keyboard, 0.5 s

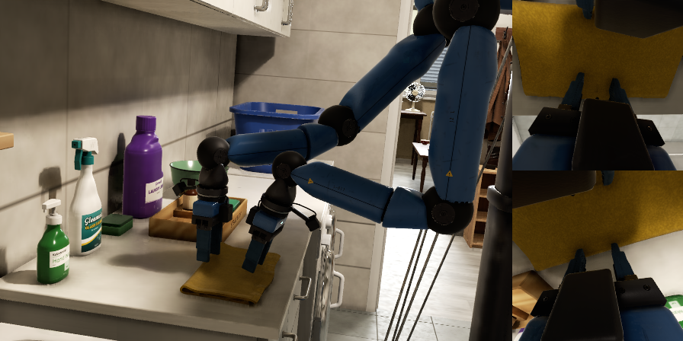R -75 429 1271, 0 100 0, -33 0 -94, 48. L 27 431 1236, -27 96 9, 32 0 95, 48. Base. Camera 479, 1 18 98, 100 -7 0

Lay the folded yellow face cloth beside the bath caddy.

R> d2 f3 s5 q6 L> a1 f3 w6 q6 j1
